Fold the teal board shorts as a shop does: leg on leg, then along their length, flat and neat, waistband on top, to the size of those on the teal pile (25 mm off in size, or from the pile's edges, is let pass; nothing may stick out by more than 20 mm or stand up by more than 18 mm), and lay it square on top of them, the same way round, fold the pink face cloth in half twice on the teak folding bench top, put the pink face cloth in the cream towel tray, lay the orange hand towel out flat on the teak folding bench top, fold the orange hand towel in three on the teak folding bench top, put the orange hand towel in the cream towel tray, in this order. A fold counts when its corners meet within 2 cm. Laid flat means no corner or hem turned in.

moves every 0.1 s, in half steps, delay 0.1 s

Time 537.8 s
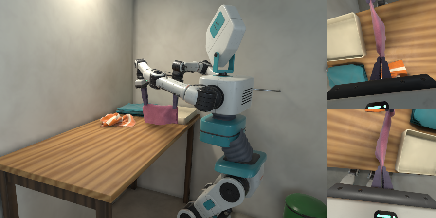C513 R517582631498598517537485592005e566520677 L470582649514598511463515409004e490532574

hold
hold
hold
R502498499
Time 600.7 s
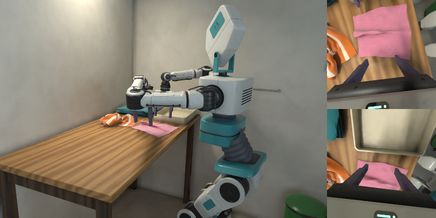C513 R498603654495599486590499457099e573530685 L470603608508598518585503448100e467549523

R484524489507506497506 L504524524491518508506
R488528492507506497500 L504528520490514507500
R492532492507506497500 L502532514492510506500
R496530495 L501530508495506502500
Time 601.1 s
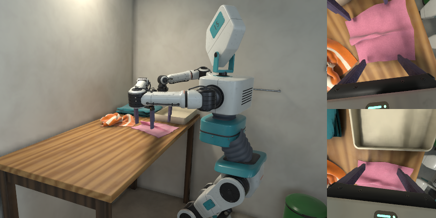C513 R495609652497600493588499452120e566531681 L471609614504600509576503435120e468549534

R499524498 L501524502
R500518500 L500518500
R500510500 L500512500
R500504500
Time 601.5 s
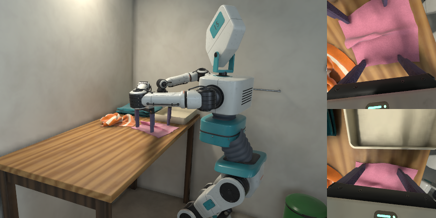C513 R494615651498600495587499451120e565533680 L471614615503600506574502432120e469551536

hold
L500500500
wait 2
R500502500 L500502500501500502500
hold
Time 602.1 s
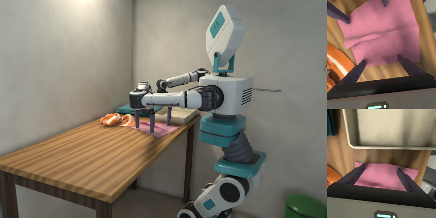C513 R494616651498600495587499451120e565534680 L471615615503600506574502433120e469552536

R500502500
R500504500
L500502500
hold
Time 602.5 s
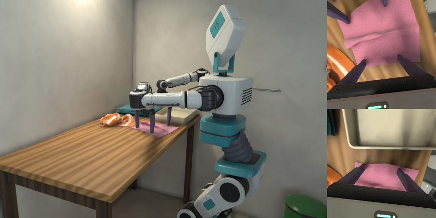C513 R494616651498600495587500451120e565534680 L471615615502600506574502433120e469552536

R500504500 L498502496500498500500
L498502495500496500500
L496502491500494500500
L495502489501494502500
R500506500 L497502488501494502500
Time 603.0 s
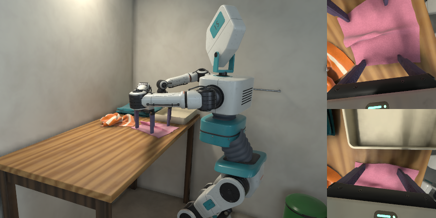C513 R494616651498600495587500451120e565534680 L471616614502600506576502435120e469552535

L497504488500494500500
R500504500 L494504487500494500500
L494506487500494500500
L494506487500494500500
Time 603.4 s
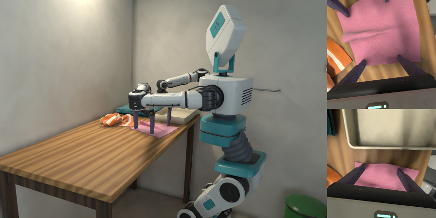C513 R494616651498600495587500451120e565534680 L470616611502600507579503439120e468552532

L494506487500494500500
L494506487501494502500
L494506487501494502500
R500506500 L494506487500494500500
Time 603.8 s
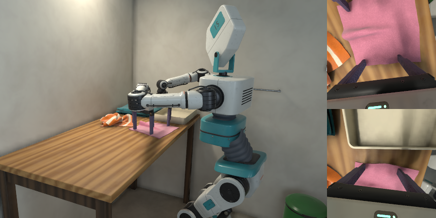C513 R494616651498600495587500451120e565534680 L469616609502600507582502442120e468552529

L494506485500494500500
L495508485501494502500
R500504500 L496508486501494502500
L494508485499494503500
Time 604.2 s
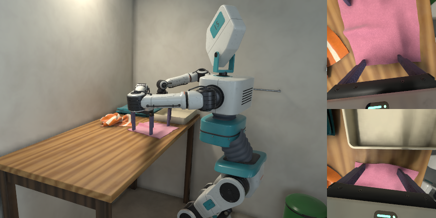C513 R494616651497600495587500451120e565534680 L468616606502600507585502447120e467552526

L494508485499494503500
hold
R501506502 L498510495
hold
